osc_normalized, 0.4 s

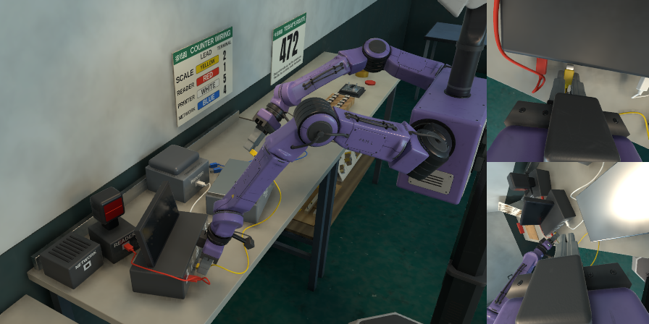R 593 188 246, 28 67 -69, -2 -71 -70, 3. L 526 542 47, 32 12 -94, 37 -93 0, 16. Base. Camera -75 1326 992, 44 -73 -52, -85 -52 1

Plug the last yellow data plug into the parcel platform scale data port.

[0.000, 0.000, 0.000, 0.000, 0.000, 0.000, 0.99, 0.049, 0.016, 0.002, 0.000, 0.000, 0.000, 1.00, 0.000, 0.000, 0.000]
